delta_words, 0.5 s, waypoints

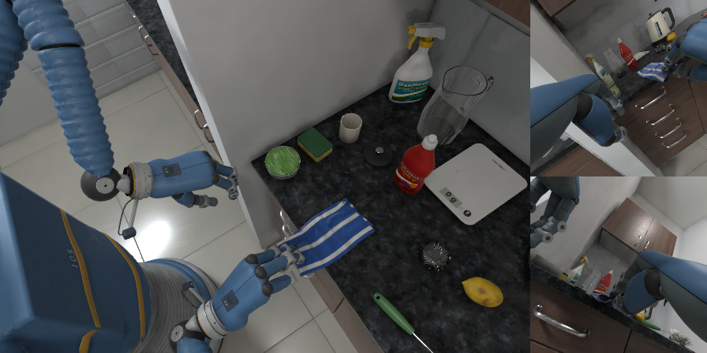R -16 833 224, 78 41 47, 35 -91 21, 0, tips 26 61 198, 42 80 200, 11 81 200, -18 68 90. L -210 829 402, 28 95 12, -88 31 -37, 34, tips 26 -45 198, 42 -105 200, 11 -104 199, -19 -64 106. Camera 865, -9 87 48, 99 10 0

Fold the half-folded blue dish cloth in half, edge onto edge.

R right 35 up 40 away 20 tipnear 8 tipleft 12t504535486i496484493m498484491r500500500 Lt500501500r500499500
